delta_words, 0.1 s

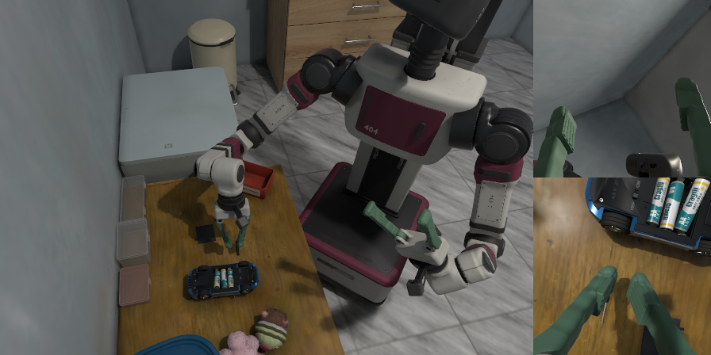R -64 849 492, 4 93 -37, -99 -1 -14, 13. L 244 526 364, -65 -73 20, 52 -62 -59, 100. Camera 909, 2 76 65, 100 -3 0

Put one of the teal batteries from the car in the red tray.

R left 11 up 32 near 42 tipnear 9 ccw 1 open 7 L right 0
